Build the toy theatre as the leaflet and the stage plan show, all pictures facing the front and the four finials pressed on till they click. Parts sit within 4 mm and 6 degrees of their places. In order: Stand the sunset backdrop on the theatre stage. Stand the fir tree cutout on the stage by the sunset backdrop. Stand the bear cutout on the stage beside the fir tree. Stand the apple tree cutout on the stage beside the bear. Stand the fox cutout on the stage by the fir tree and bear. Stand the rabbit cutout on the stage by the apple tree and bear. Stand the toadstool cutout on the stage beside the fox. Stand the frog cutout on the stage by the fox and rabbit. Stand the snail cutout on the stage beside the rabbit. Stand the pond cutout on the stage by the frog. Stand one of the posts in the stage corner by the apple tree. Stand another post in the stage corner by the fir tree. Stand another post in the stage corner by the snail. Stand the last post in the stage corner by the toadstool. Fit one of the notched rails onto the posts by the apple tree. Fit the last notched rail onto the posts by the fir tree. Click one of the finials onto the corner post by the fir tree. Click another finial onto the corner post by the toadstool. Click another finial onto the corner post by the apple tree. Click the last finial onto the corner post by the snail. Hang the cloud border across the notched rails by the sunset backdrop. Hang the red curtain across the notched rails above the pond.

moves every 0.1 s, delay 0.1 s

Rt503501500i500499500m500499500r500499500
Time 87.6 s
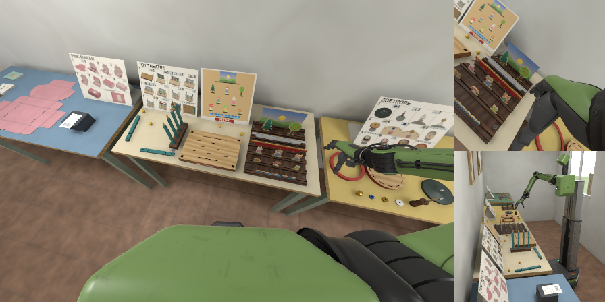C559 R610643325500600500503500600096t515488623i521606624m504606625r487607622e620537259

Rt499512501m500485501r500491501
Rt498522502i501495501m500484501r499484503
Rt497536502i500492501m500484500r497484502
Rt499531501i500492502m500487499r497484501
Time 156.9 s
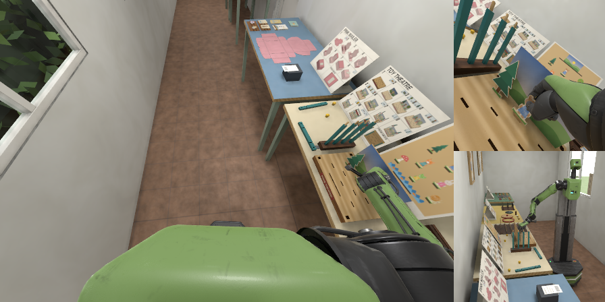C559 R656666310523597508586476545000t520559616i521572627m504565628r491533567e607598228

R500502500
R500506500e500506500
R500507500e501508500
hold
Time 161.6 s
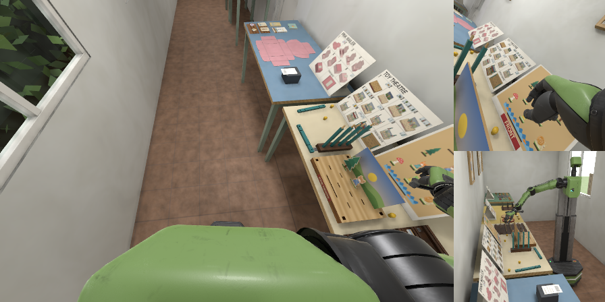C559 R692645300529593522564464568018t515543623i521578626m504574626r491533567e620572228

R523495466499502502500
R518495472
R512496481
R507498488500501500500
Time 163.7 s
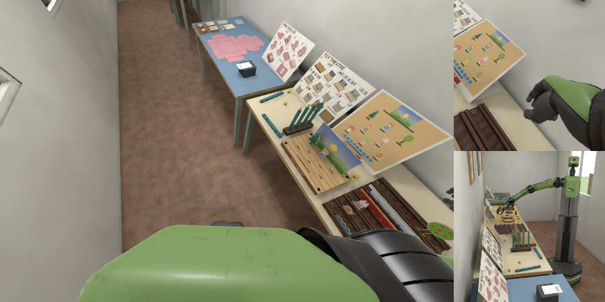C559 R705643281527594519567467566018t515543623i521578626m504574626r491533567e620571230

B500500458
R499499502 B500500474
R499499503
R498499504499500500500
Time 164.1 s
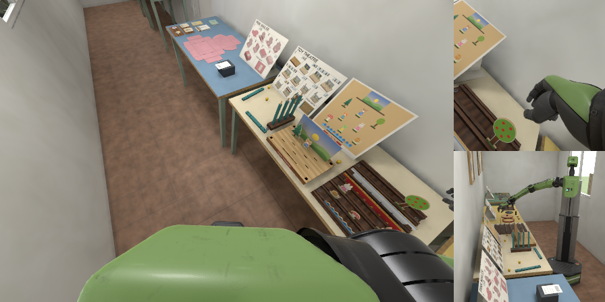C559 R705643282527594520567467566018t515543623i521578626m504574626r491533567e620571228

hold
hold
hold
hold
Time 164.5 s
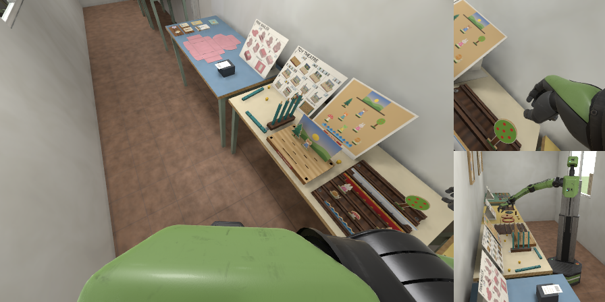C559 R705643282527594519567467567018t515543623i521578626m504574626r491533567e620570227

R500499500
R500498500
hold
hold
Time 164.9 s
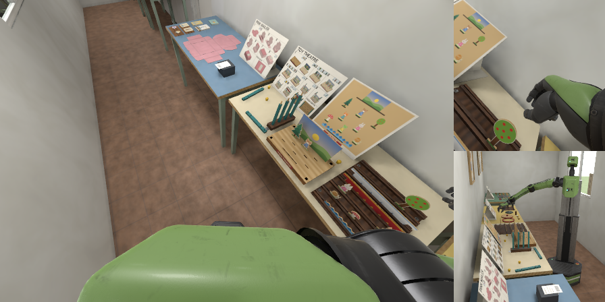C559 R705643282527594519567467567018t515543623i521578626m504574626r491533567e620570227

hold
R500499500
R500499500
R500499500
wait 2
R500501500
R500508500e500509500
R500517500e500518500
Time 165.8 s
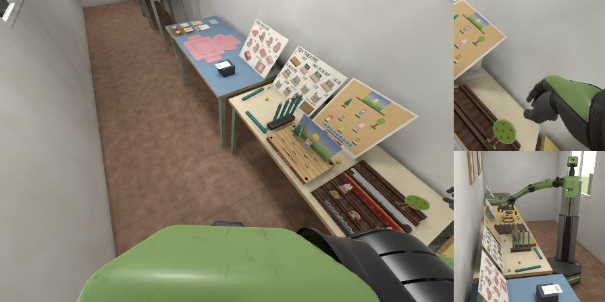C559 R705643282527594519567467567018t515543623i521578626m504574626r491533567e620570227

R500524500e500525500
R501526500e499526500
R500524500e500525500
R500518500e501518500
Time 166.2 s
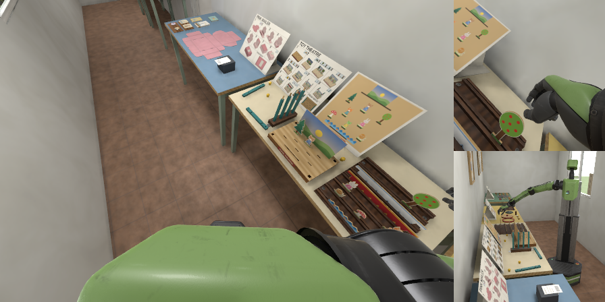C559 R705643281527594519567467567018t515543623i521578626m504574626r491533567e620569227

R500509501
hold
R499499500
hold
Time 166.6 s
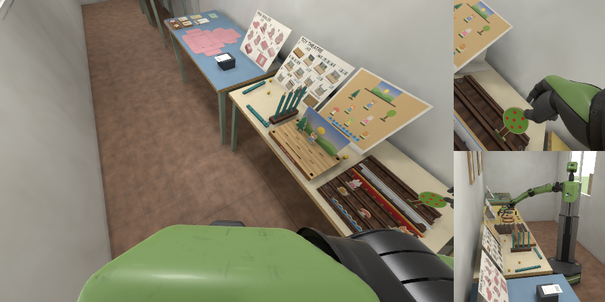C559 R705642282527594519567467567018t515543623i521578626m504574626r491533567e620570227

hold
R499503499
R499507499501500499500
R499508499
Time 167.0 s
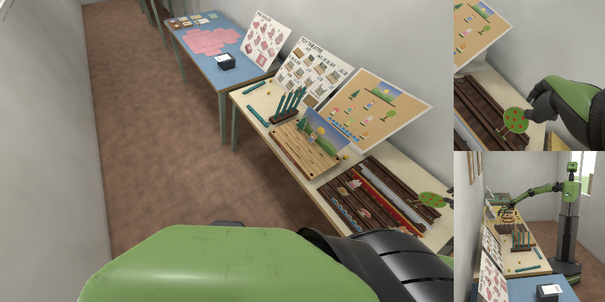C559 R705643281527594519567467567018t515543623i521578626m504574626r491533567e620570227

R498506499
R498504500500500499500
hold
R499501500
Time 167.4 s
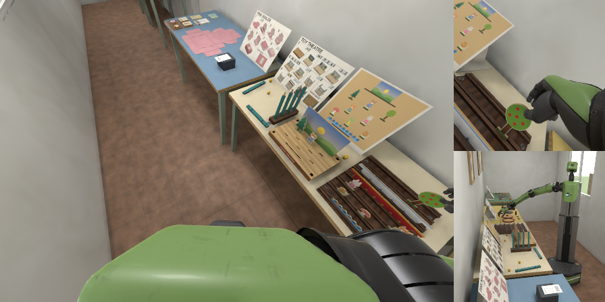C559 R704645281529594520567466566018t515543623i521578626m504574626r491533567e619573227

R500501499
hold
hold
hold
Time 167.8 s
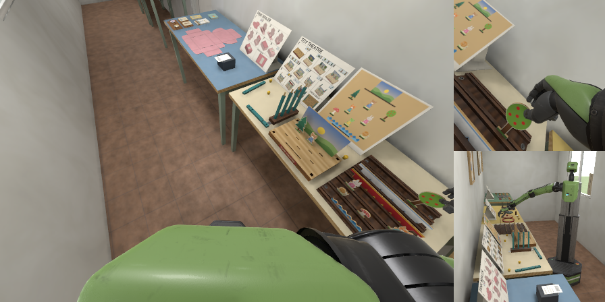C559 R704646281529594520567466566018t515543623i521578626m504574626r491533567e619574227

R499502500
R499508500e500509500
R500516500e500516500
R501520501e501520500
R501516501e500516500
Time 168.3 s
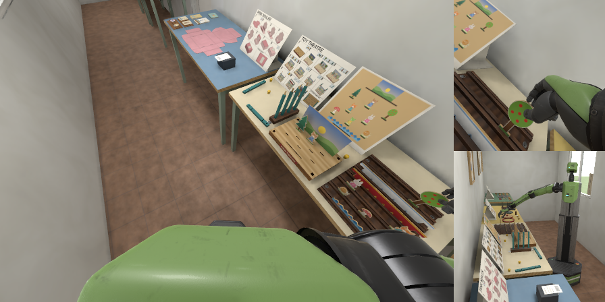C559 R704646281529594520567466566018t515543623i521578626m504574626r491533567e619574227

R500508500
hold
hold
hold
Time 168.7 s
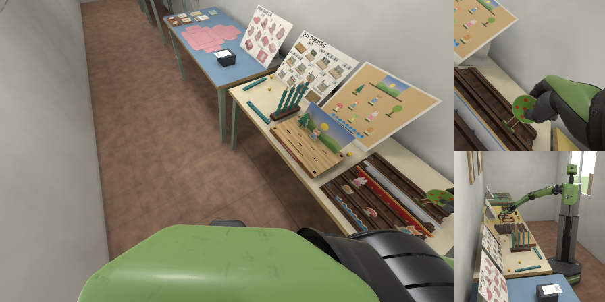C559 R704646281529594520567466566018t515543623i521578626m504574626r491533567e619574227

hold
Rt503511495i500495500m500495500
Rt504518491i500493501m500494502
Rt504516491i500493501m500494501
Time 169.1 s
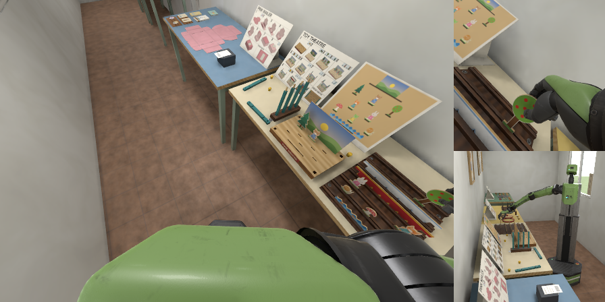C559 R704646281529594520567466566015t516545623i521577626m504573626r491533567e619574227

Ri500492500m500493500
Rt502508495i500490499m500491499
Rt502510493i500490499m500491499
Rt502514490m500491499
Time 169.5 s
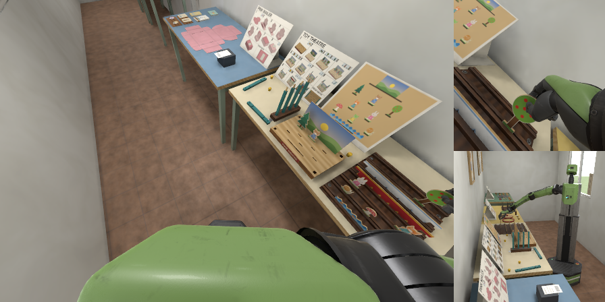C559 R704646281529594520567466566000t520557616i521571627m504566627r491533567e619574227

Rt502517487m501490498
Rt502520485
Rt500519487
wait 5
R500501501
hold
hold
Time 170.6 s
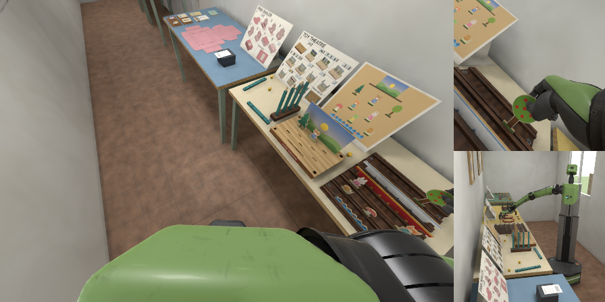C559 R704646281529594520567466566000t520559616i521572627m504565629r491533567e619574227

R500501500
hold
R500498500
R500492501e500492500
R500483501e500484500
R499478500e499479500
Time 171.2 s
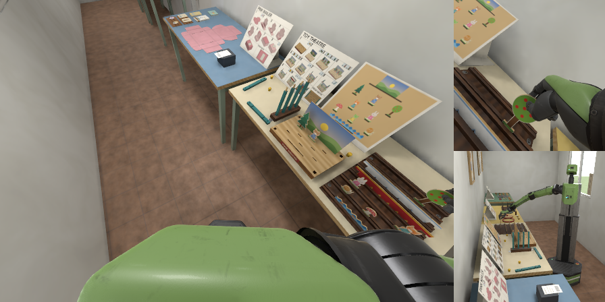C559 R704646281529594519567466566000t520559616i521572627m504565629r491533567e619573227

R499480499e499481500
R499488500e499489500
R500496500
hold
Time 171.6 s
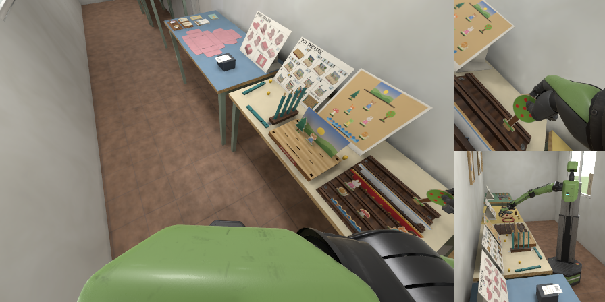C559 R704646281529594520567466566000t520559616i521572627m504565629r491533567e619574227

hold
hold
hold
R493500511501499500500
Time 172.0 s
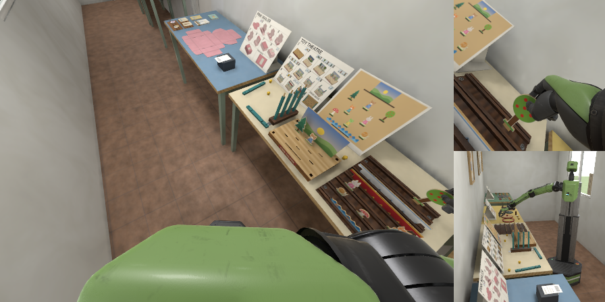C559 R704646281529594520567466566000t520559616i521572627m504565629r491533567e619574227

R485501523501497501500
R475500535501495501500
R468499541501495501500
R464498544500496500500
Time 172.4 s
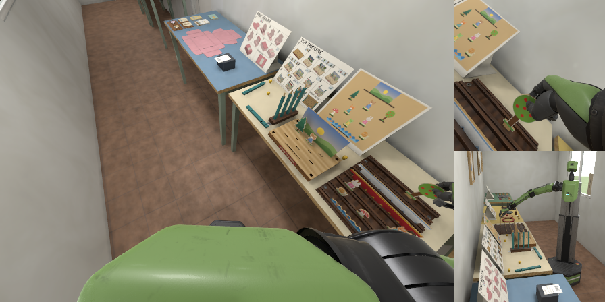C559 R699646290527594522564466568000t520559616i521572627m504565629r491533567e619573227

R462495544500497498500
R462493541500499497500
R461492536500500496500
R461490531499501495500
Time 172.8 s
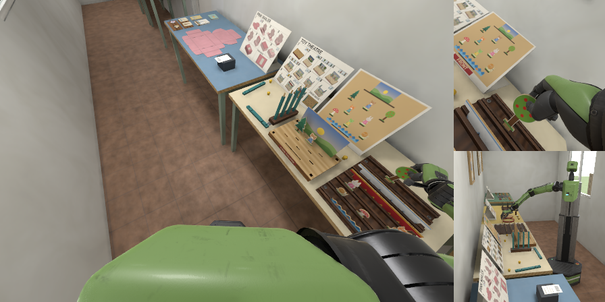C559 R684645308528593523561464571000t520559616i521572627m504565629r491533567e620571228

R460488528499502495500
R457488524499503495500
R454491520499503497500
R449495516498502498500
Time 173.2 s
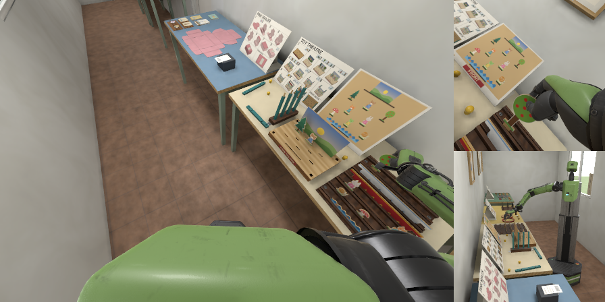C559 R667640319535591520560461570000t520559615i521572627m504565629r491533567e620572229

R446499513497501500500
R444503511497500502500
R445505512497499504500
R447506517498497505500
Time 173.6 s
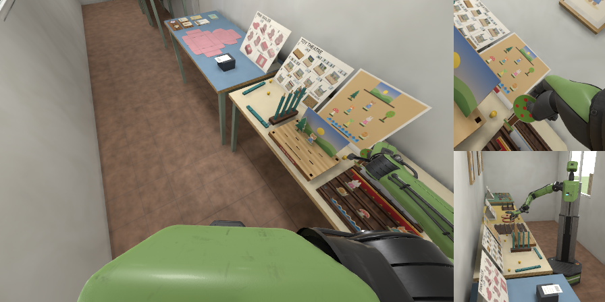C559 R646639325536592516562463570000t520559615i521572627m504565629r491533567e615584229

R451505523499496506500
R460503528501498507500
R471500530502499507500
R482500526501500505500
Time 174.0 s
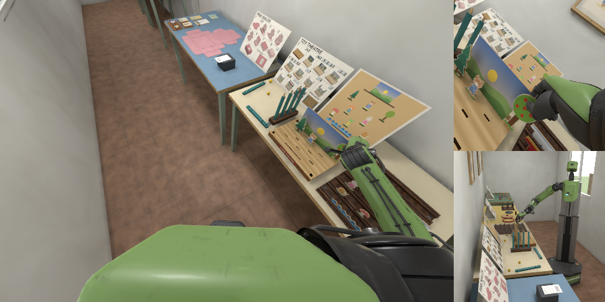C559 R626641334528594516562469572000t520559615i521572627m504565629r491533567e604602235

R490500519500501504500
R495500511
R497500506
R499500503501500501500
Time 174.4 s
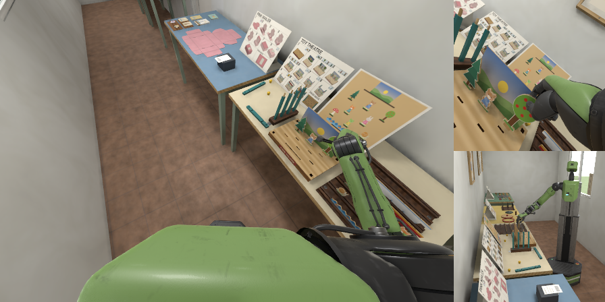C559 R620641343523596517564472571000t520559615i521572627m504565629r491533567e596609243

R499500502
hold
hold
R500499500
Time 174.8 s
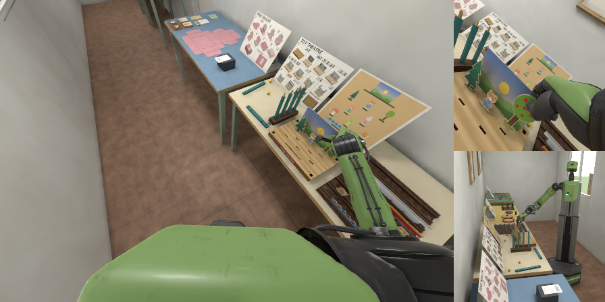C559 R620641344522596517565472571000t520559615i521572627m504565629r491533567e596610244

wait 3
R500502500
R500508500e499508501
R500514500e500514501
R499514500e500516501
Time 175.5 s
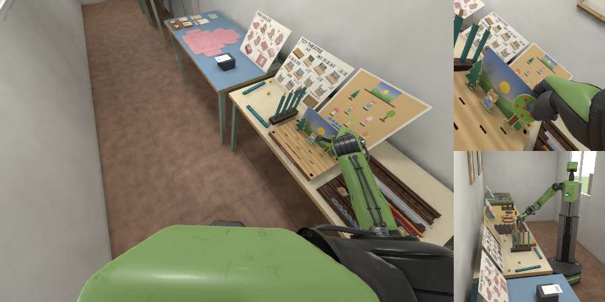C559 R620642344522596517565472571000t520559615i521572627m504565629r491533567e596609244

R499507500
hold
hold
R500500500
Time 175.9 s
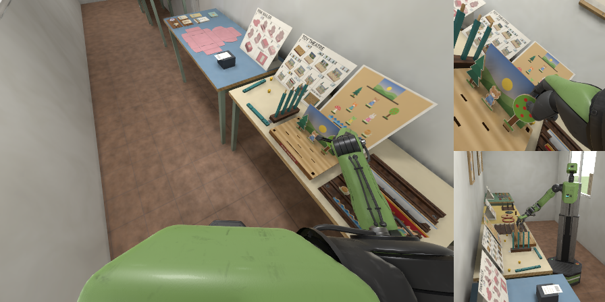C559 R620641344522596517565472571000t520559615i521572627m504565629r491533567e596610244

hold
hold
R500500500
R500500499
hold
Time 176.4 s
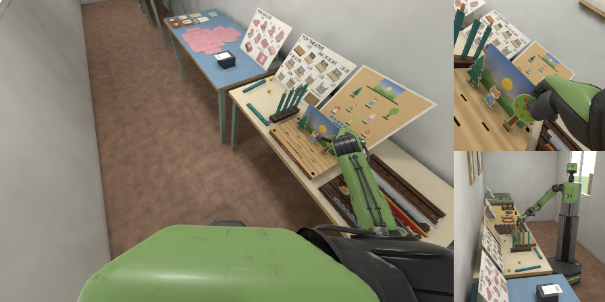C559 R620642344522596517565472571000t520559615i521572627m504565629r491533567e596610244

hold
hold
R500501500
R500503500e500504500
R500505499e500506501
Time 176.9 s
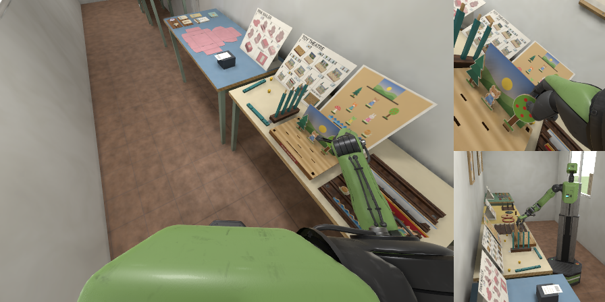C559 R620642344522596517565472571000t520559615i521572627m504565629r491533567e596610244

hold
R500501500
hold
hold
hold
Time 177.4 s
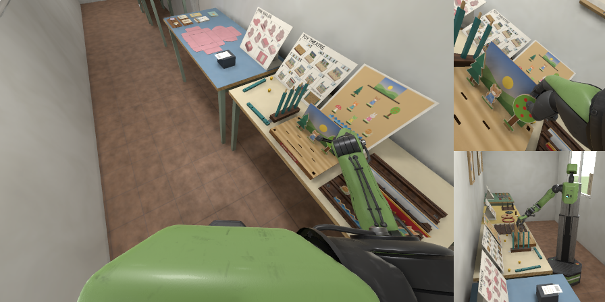C559 R620642343522596517565472571000t520559615i521572627m504565629r491533567e596610244

R500502500e500503501
R500506500e500507501
R500508500e500509501
hold
hold
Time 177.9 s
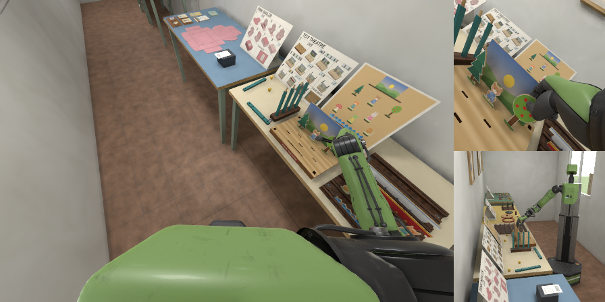C559 R620642343522596517565472571000t520559615i521572627m504565629r491533567e596610244

hold
hold
Rt498492504i500504500m500506500
Rt494472510i500506500m500508500
Rt493468511i500508500m500508500
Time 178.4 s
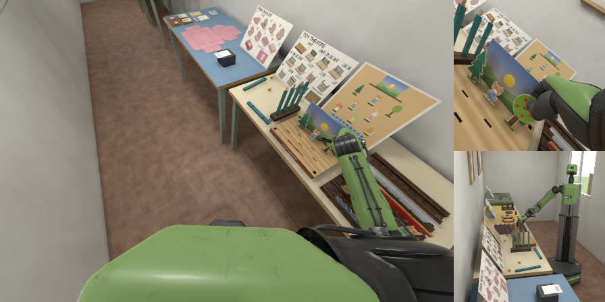C559 R620641344523596517565472571000t520559616i521573627m504566629r491533567e596610244

Rt494471508i500504500m500506500
Rt499497501i500500499m500502498
Rt502511498i500499499m500501498
Rt503515497m500500498
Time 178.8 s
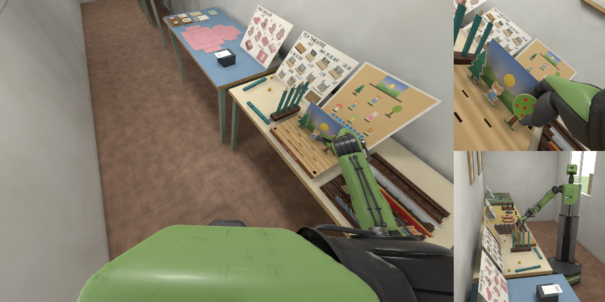C559 R620642344522596517565472571034t513528627i521579627m504574628r491533567e596610244

Ri500500499m500500498
hold
Rt500502499
hold
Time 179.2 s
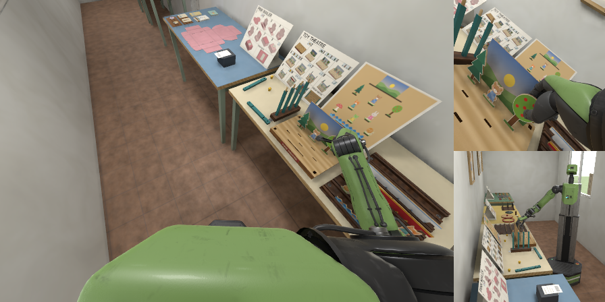C559 R620642344522596517565472571018t516543623i521578625m504574625r491533567e596610244

hold
R500498500
R500492500e500492501
R500483500e499483501
R500475500e500477501
R499472499e501476501
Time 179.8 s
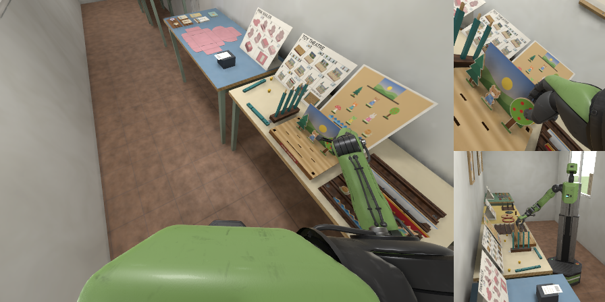C559 R620641344523596517565472571018t516543623i521578625m504574625r491533567e596611244

R500471500e501476501
R500474500e501476501
R501476500e500477501
R500480499e499478500
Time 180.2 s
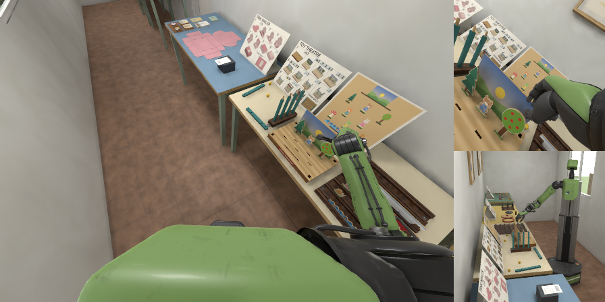C559 R620640344523596518565472571018t516543623i521578625m504574625r491533567e596611244

R500486499e499483500
hold
hold
hold
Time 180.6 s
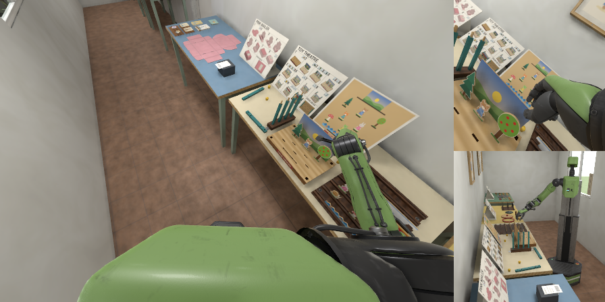C559 R620642343523596517565472571018t516543623i521578625m504574625r491533567e596610244

hold
hold
B500500497
B500500487
R500500500 B500500471
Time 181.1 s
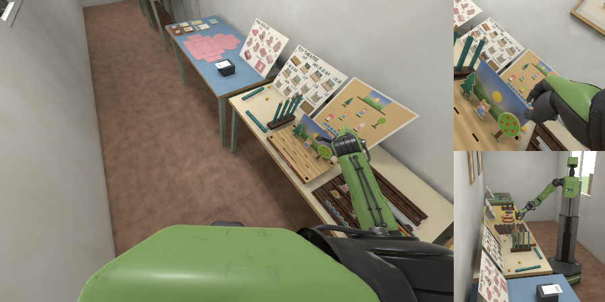C559 R620641343523596517565472571018t516543623i521578625m504574625r491533567e596610244

R501500499500500500500 B500500455
B500500441
R501500498 B500500432
B500500428
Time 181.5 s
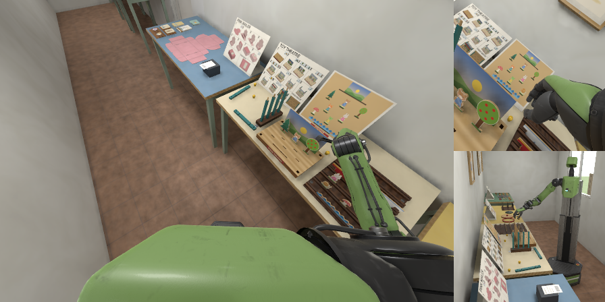C559 R620641343523596517565472571018t516543623i521578625m504574625r491533567e596610243

B500500430
R500499500 B500500435
B500500445
B500500458
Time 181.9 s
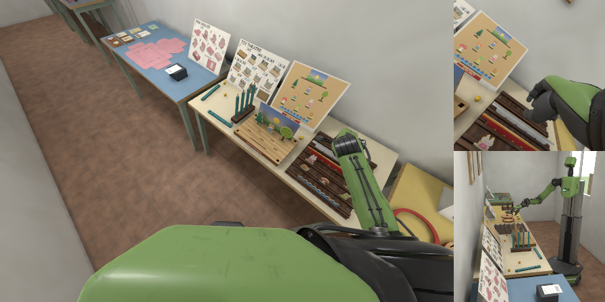C559 R620642343523596517565472571018t516543623i521578625m504574625r491533567e596609244

R499500501 B500500475
hold
R498499502
hold
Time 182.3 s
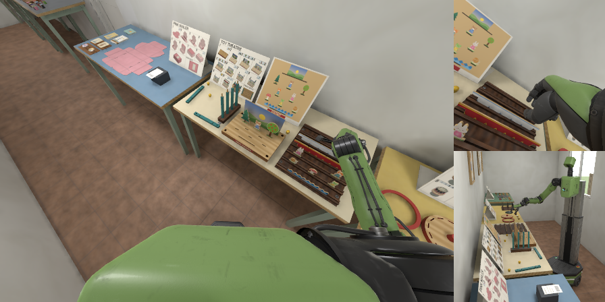C559 R620642343522596518565472571018t516543623i521578625m504574625r491533567e596610244

hold
hold
R506508496500498499500
R512518491501495498500
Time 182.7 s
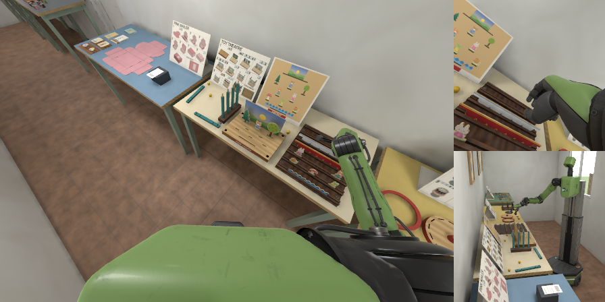C559 R620641343523596517565472571018t516543623i521578625m504574625r491533567e596610244

R519528485501493497500
R523531480501491497500
R524532476501490498500
R522530475501490499500
